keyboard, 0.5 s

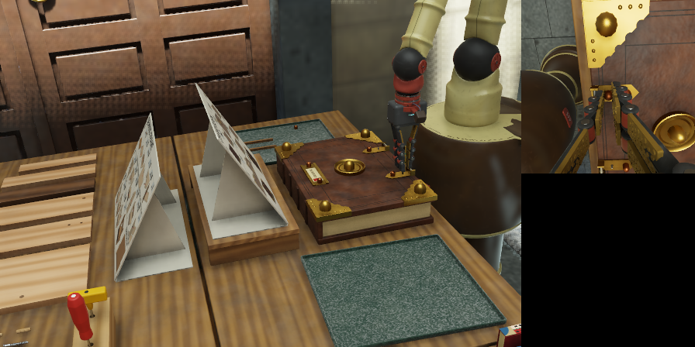R 341 734 1419, 0 100 1, -97 0 -22, 11. Base. Camera 1720, -3 46 89, 100 7 0

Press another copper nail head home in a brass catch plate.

> a2 f1 w2 x11
